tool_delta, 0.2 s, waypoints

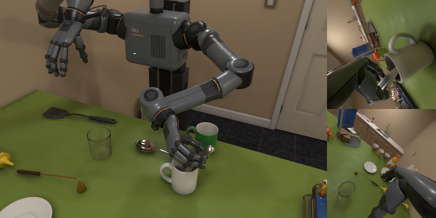R -285 319 773, 0 100 0, -42 0 -91, 96, tips 17 -13 122, 29 106 124, 6 107 125, -18 107 121. L 112 493 547, 91 35 -23, 28 -10 96, 35, tips 17 -20 124, 26 -72 125, 6 -71 124, -15 -71 121. Camera 628, 1 53 85, 100 -2 0

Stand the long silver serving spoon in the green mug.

R500500500 L500500500500500500503t500501500i500499500m500498500r500498500
